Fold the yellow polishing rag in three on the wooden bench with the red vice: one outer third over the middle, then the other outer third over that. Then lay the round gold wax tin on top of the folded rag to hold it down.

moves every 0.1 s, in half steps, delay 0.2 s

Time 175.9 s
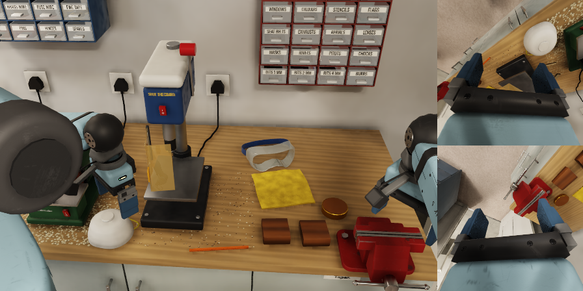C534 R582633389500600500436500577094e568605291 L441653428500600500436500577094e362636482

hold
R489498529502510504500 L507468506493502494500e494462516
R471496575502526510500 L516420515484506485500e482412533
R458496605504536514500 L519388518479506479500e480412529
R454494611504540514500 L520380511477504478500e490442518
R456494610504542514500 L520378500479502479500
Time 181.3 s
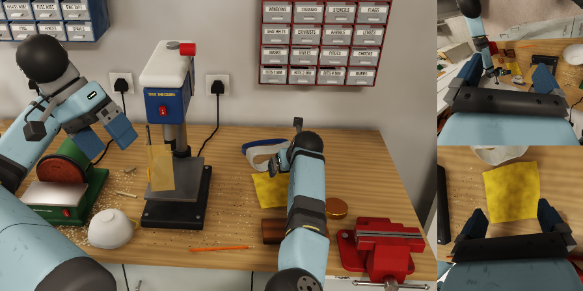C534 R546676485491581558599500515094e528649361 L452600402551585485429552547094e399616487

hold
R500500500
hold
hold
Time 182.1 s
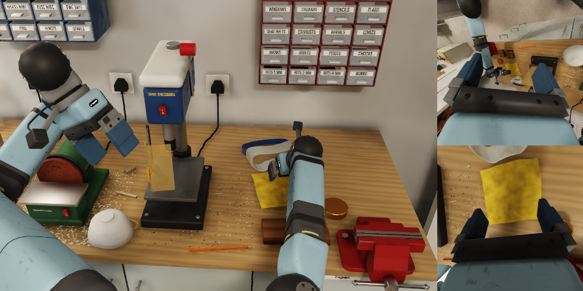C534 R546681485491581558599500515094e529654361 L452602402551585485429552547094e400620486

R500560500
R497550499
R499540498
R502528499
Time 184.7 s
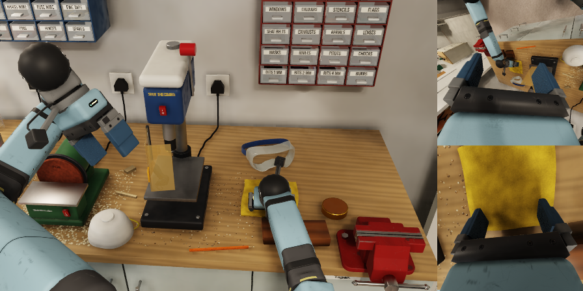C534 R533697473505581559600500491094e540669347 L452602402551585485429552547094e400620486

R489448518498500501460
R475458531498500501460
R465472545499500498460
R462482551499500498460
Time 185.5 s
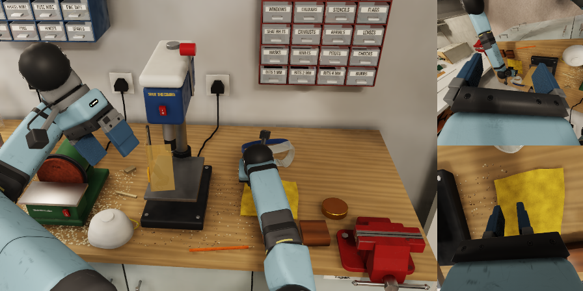C534 R521684488505582557600500491026e526658362 L452602402551585485428552547094e400620486

hold
hold
hold
R496524502
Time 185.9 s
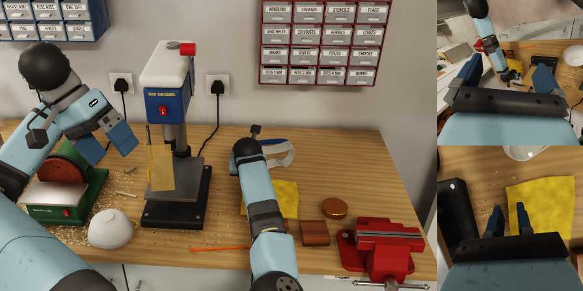C534 R518684491505582557600500491026e522656365 L452602402551585485428552547094e400620486

R494546501500502500500e493532499
R494552501
R494544501
R496534500
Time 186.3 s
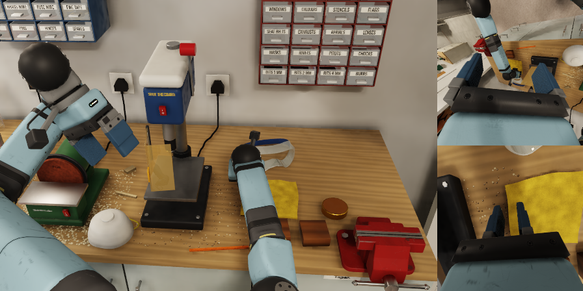C534 R517690491506582557599500490026e521660365 L452602402551585485429552547094e400620486

R497526499
R500522500
R500516500
R500508500
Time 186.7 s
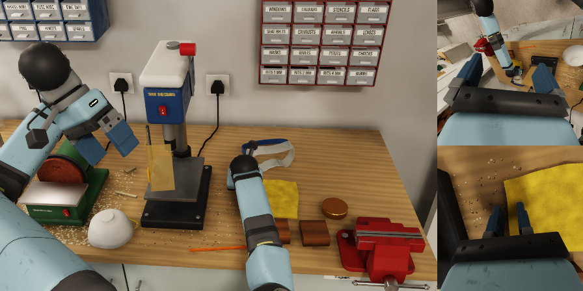C534 R516697491506582557599500490026e520664365 L452602402551585485429552547094e400620486

hold
L501500502
hold
R500506500498502501474
hold
R501508502
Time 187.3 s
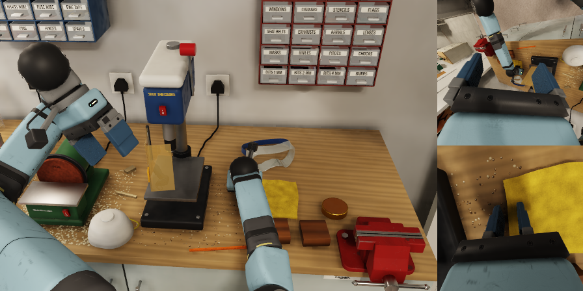C534 R516698491506582557599499490026e520665365 L452602402551585485429552547094e400620486

hold
R498508501
hold
hold
hold
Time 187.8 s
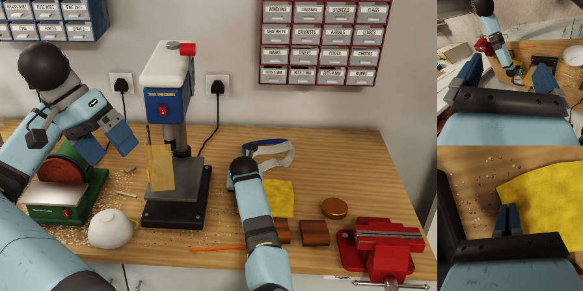C534 R516698491507582557599499489004e520665365 L452602402551585485429552547094e400620486

R504488500501500511500
R513468500502500519500
R526460499503500521500
R533466496504500522500
R540480495502500523500
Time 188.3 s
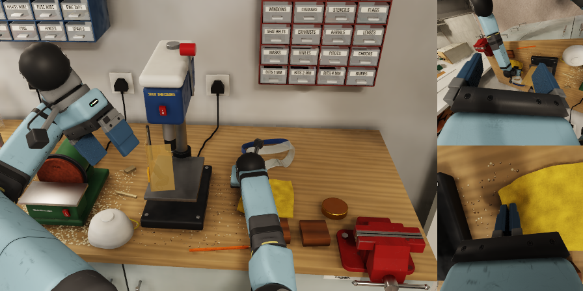C534 R518694491499582558599508489004e521664364 L452602402551585485428552547094e400620486

R544494495502500523500
R540506497504500522500
R536516497503500521500
R527526496503500521500
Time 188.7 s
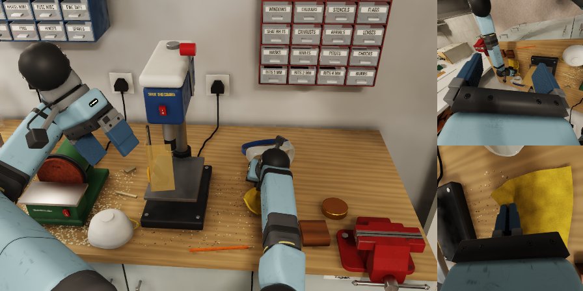C534 R527690490485579559596526489003e523663363 L452602402551585485429552547094e400620486

R517532499503500521500
R509522500501500513500
hold
hold
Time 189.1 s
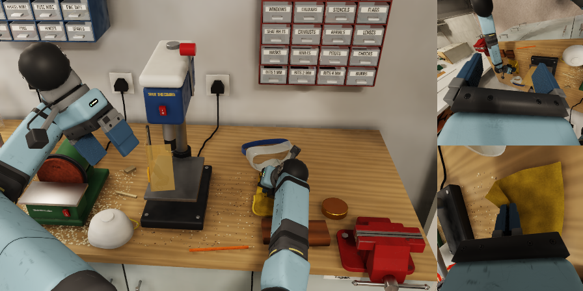C534 R532696489473575561591541490003e521665364 L452602402551585485428552547094e400620486

hold
hold
hold
hold
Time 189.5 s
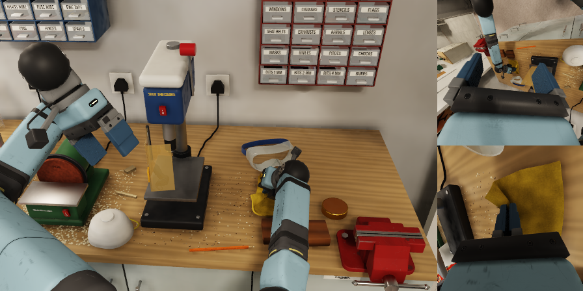C534 R532696489473575561591541490003e521665364 L452602402551585485429552547094e400620486

R500500500500500500515
hold
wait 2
R502500499
R510494498
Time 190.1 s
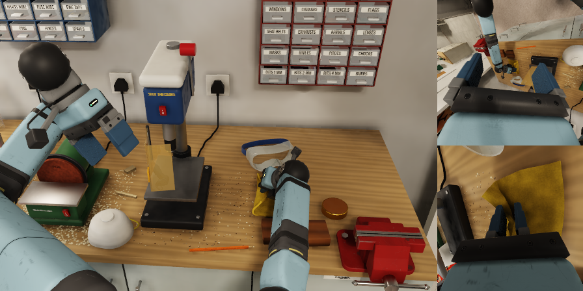C534 R532696489473575561591540490018e521665364 L452602402551585485429552547094e400620486

R519486498499500498500
R530474497498500486500
R534468498497500475500
R533474496498500472500
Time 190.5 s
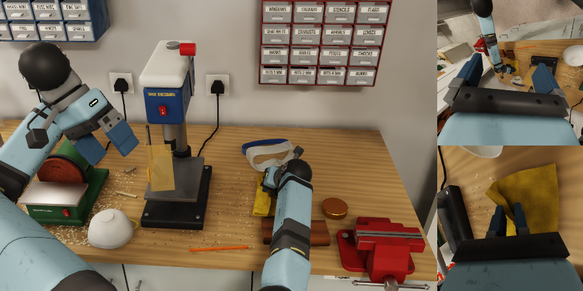C534 R535695489474575560591540490018e521664364 L452602402551585485429552547094e400620486

R529484496498500472508
R528488498498500472500
R528492498498500472500
R531496497496500473500
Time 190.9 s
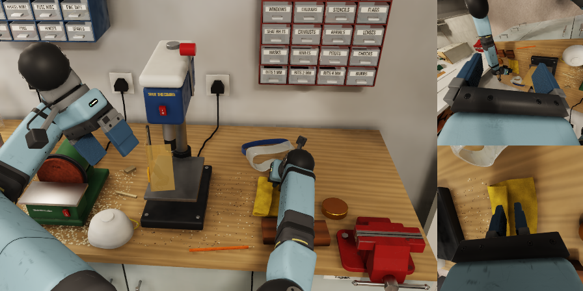C534 R542689488489580559597521490018e524659363 L452602402551585485429552547094e400620486

R531502497498500477500
R517502499
hold
R500500500
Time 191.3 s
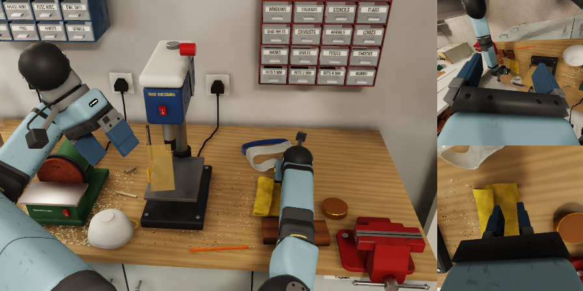C534 R549688487506581558599500490026e525656363 L452602402551585485429552547094e400620486

hold
R502508499499502498500
R503530503499508498500
R504546505500510500500
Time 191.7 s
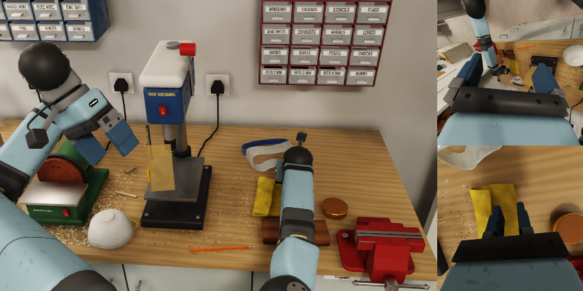C534 R549688487506581558599500489026e525656363 L452602402551585485429552547094e400620486

R502540504
R500528500
R499518498
R500514500
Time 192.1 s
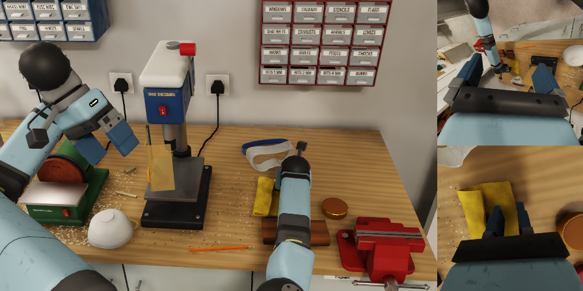C534 R550696488509582557599500485026e523659364 L452602402551585485428552547094e400620486

hold
hold
hold
R500508500498500501490
R500508500498500501490
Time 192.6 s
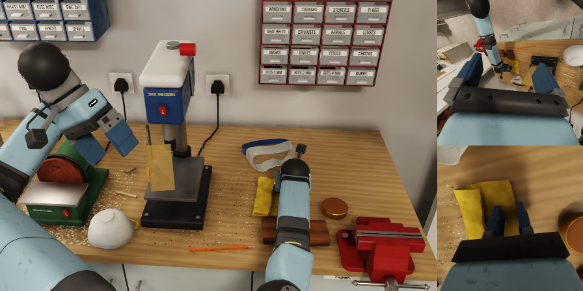C534 R549698488509581558599500485026e523660364 L452602402551585485429552547094e400620486

R500506500500500500490
R502506499500500500490
R502506499499500498492
R502506499499500498493
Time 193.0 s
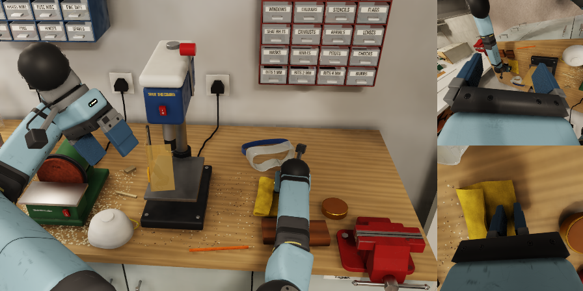C534 R549698488509581558599500485017e523660364 L452602402551585485429552547094e400620486

hold
hold
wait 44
R495484503498500490500
R484464503495502480500
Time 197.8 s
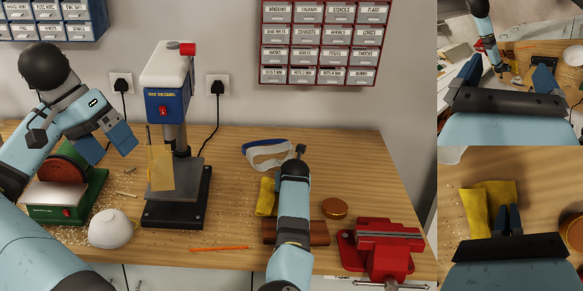C534 R549698488509581558599500485005e523660364 L452602402551585485429552547094e400620486

R467456504495502476500
R455462507497500475500
R449476508495500476500
R445490510495500476500
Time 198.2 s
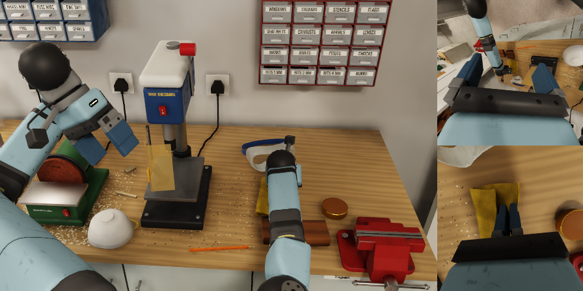C534 R544691489521581555598485484005e525657363 L452602402551585485429552547094e400620486

R445502510495500476500
R451514507495500476500
R465524505495500476500
R478530504496498478500
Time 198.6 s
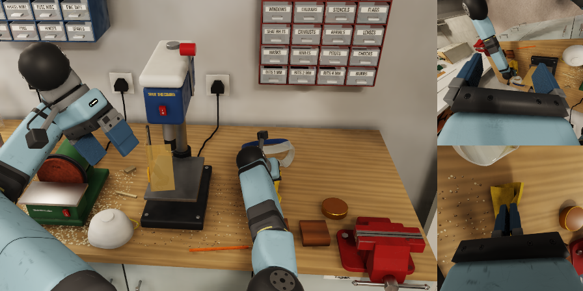C534 R531690491538576552592464485005e520654367 L452602402551585485429552547094e400620486

R489520501498500486500
hold
R500500500500500500500
hold
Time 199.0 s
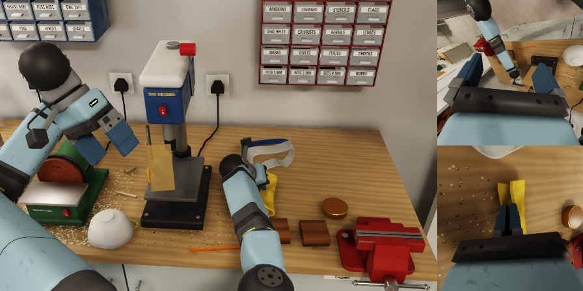C534 R528694491546572551587454486005e518655368 L452602402551585485429552547094e400620486

hold
R500500500500500500513
hold
hold
hold
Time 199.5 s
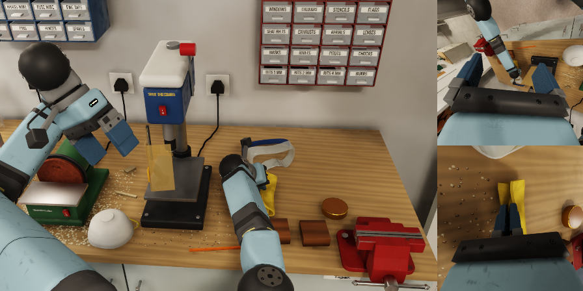C534 R528694491546572551588454486005e518655368 L452602402551585485429552547094e400620486

hold
R490498502
R478494504e491506504
R469482505502500508500
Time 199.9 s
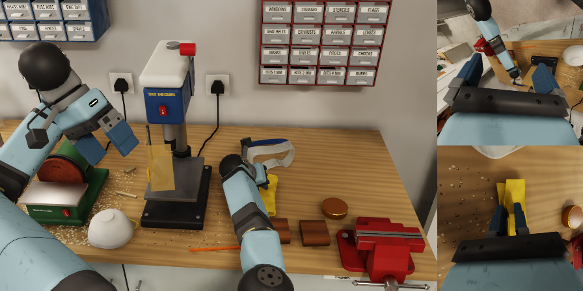C534 R528694491546572551588454486018e517655368 L452602402551585485429552547094e400620486

R471466504504500518500
R507462492505506520500
R555472477504516518540
R585484470504522518540
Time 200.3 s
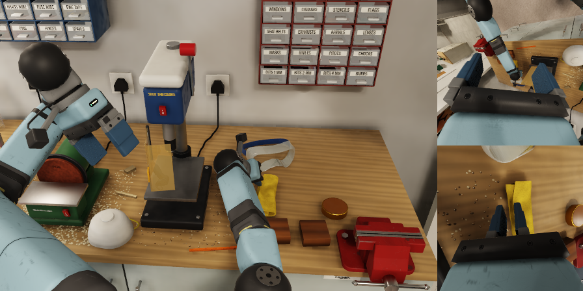C534 R522690492541574552590460486018e517655369 L452602402551585485429552547094e400620486

R590490470503522516540
R588492471503522516540
R587492469503522516536
R589496468503522516500
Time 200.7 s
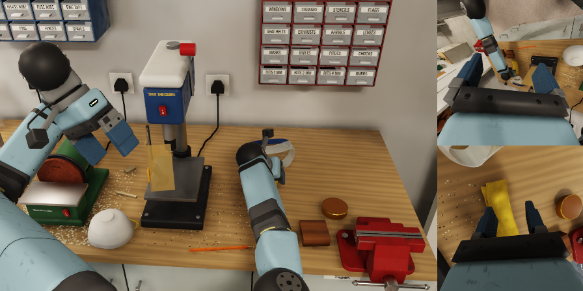C534 R538685486538578549592473472058e525654364 L452602402551585485429552547094e400620486

R590496470503524516500
R589496468505524515500
R589496468505522515500
R589502468503522516500
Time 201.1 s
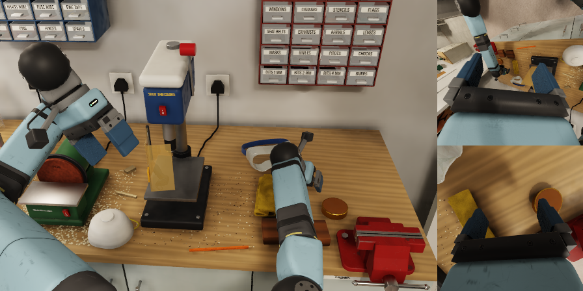C534 R560684479536582544587487453094e532653359 L452602402551585485429552547094e400620486

R585508470503522516500
R559510480503516512500
R524504491
hold
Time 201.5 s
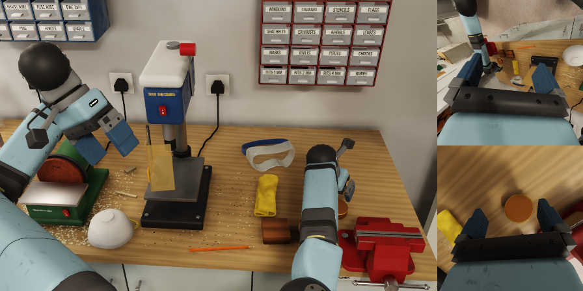C534 R579685472533585541579499439094e533651358 L452602402551585485429552547094e400620486

hold
R496526502
R493550503
R495554503
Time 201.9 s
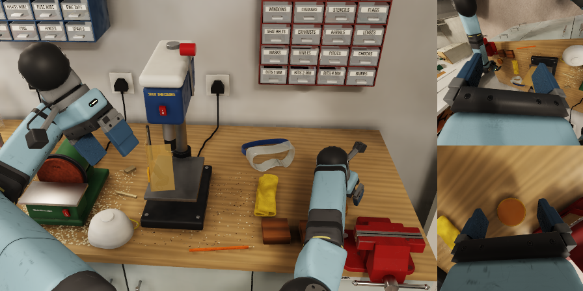C534 R580685471532585541578500438094e533652358 L452602402551585485429552547094e400620486

R498542501
R500530500
R500520500
R498510501
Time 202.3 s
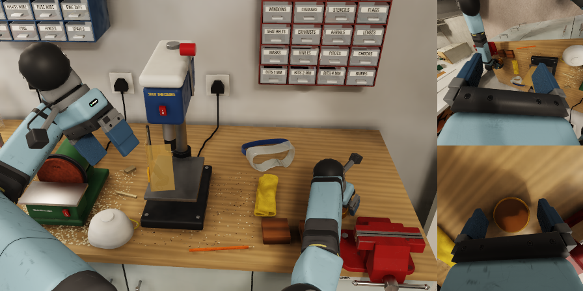C534 R579696472532585541578500438094e531657358 L452602402551585485429552547094e400620486

hold
R500500500
hold
R500500500500500500460
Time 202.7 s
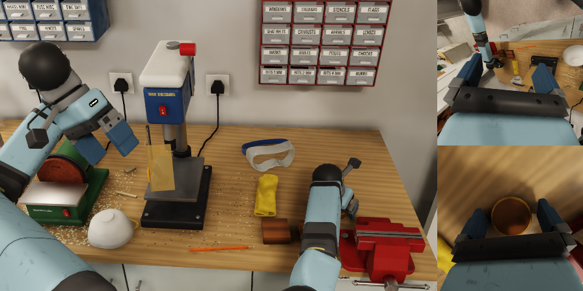C534 R579698472532585541578500438094e531657358 L452602402551585485429552547094e400620486

R500500500500500500460
R500500500500500500460
R500500500500500500460
R500500500500500500460
R500500500500500500490
